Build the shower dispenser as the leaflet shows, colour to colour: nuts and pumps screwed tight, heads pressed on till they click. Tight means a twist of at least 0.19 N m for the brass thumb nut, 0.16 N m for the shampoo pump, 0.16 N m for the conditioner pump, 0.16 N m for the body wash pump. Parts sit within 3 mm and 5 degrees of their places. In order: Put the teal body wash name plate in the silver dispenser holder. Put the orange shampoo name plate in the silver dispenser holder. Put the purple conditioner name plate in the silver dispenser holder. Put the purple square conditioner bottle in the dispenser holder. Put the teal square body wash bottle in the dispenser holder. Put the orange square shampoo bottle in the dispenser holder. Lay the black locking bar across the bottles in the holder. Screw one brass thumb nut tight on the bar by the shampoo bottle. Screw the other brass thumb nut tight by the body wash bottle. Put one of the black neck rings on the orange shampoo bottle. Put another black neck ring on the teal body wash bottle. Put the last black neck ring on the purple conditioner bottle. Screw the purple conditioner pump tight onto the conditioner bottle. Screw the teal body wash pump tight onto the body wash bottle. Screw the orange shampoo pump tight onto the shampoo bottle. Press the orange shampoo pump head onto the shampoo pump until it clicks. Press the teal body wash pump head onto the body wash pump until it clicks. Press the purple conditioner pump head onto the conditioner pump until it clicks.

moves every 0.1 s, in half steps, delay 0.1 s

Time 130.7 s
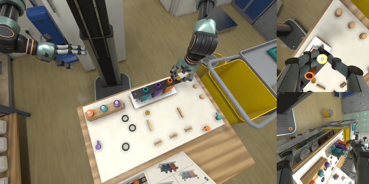C567 R433625340574565516565424510126t500425646i512574647m488574647e368584407 L558638327500600500584499445016t500517645i512484646m488484646e568565405

L497496500500612500500
L497498500500608500500
L501498502500568497500i500517493m500512495
Lt500482492m500509496
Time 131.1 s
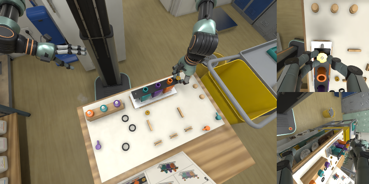C567 R432625340574565516564424510126t500425646i512574647m488574647e368584407 L557638327500600500521500402014t500516645i512482647m488489645e567566405

L508498503500506500500t500484493m500505498
Lt500485493m500504498
Lt500485494i500518493
Lt500489495i500514495m500503498
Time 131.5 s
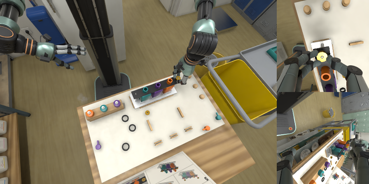C567 R432625340574565516564424510126t500425646i512574647m488574647e368584407 L557638327499600499516500401014t500516645i512482647m488489645e567566405

Lt500496499i500505499m500502500
Lt500501500i500499500m500499500
Lt500502500i500498500m500498500
Lt500503500i500497500m500497500
Lt500503499i500496499m500497499
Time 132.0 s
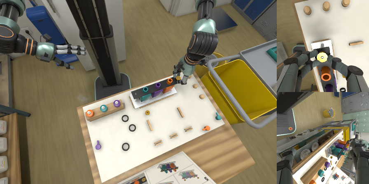C567 R432625340574565516564424510126t500425646i512574647m488574647e368584407 L557638327500600499515500401019t500519645i512480647m488486646e568565405

Lt500508500i500494500m500489500
Lt500509500m500487500
Lt500505500i500497500m500487500
L497498500t500502500m500495500
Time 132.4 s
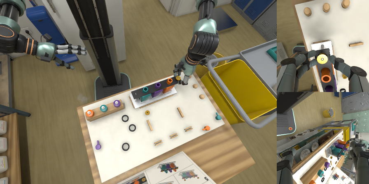C567 R433625340574565516565424510126t500425646i512574647m488574647e368584407 L558638327500600500515500401035t500527645i512475647m488475646e568565405

Lm500500501
hold
L497494500500498500500m500502500
L499472498500494500500
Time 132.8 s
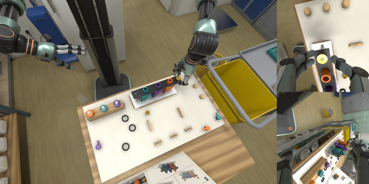C567 R433625340574565516565424510126t500425646i512574647m488574647e368584407 L558638327500600500516500401037t500528645i512474647m488473647e568565405

L499452496500486500500
L498462486500460500500
L497482473500432500500
L496496466500418500500
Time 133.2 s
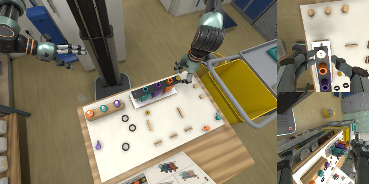C567 R433625340574565516565424510126t500425646i512574647m488574647e368584407 L558631325500600499537499407036t500528645i512474647m488474646e571562401

L498502467502418499500
L496504469500418500500
L496504469500416500500
L495506470500418497500
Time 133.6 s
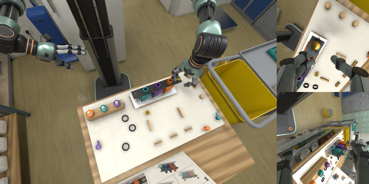C567 R433625340574565516565424510126t500425646i512574647m488574647e368584407 L558632318500600500580500439036t500528645i512474647m488474646e564573397

L489506470500416497500
L481508472500416500500
L473510473500416500500
L466512477500414500500
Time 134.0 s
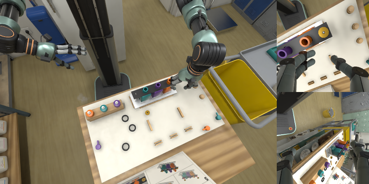C567 R433625340574565516565424510126t500425646i512574647m488574647e368584407 L555634311500600500600500505036t500528645i512474647m488474646e552585389

L465510478499418498500
L465512478499418498500
L463512479500418500500
L462512478500416500500
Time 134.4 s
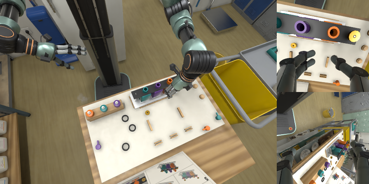C567 R433625340574565516565424510126t500425646i512574647m488574647e368584407 L548636306500600500583500556036t500528645i512474647m488474646e543591384

L462512478500416500500
L465512478500416500500
L463512476500416500500
L462512478500416500500
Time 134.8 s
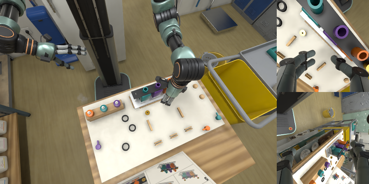C567 R433625340574565516565424510126t500425646i512574647m488574647e368584407 L540640301500600501527499596036t500528645i512474647m488474646e529597377

L463512479500416500500
L463512479500418500500
L463514479500416500500
L465512478499418498500
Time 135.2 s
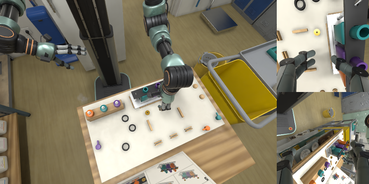C567 R432625340574565516565424510126t500425646i512574647m488574647e368584407 L531643296499600501466499594036t500528645i512474647m488474646e519599372

L465512478499418498500
L465512478500418500500
L466516479500420500500
L471538483500432500500
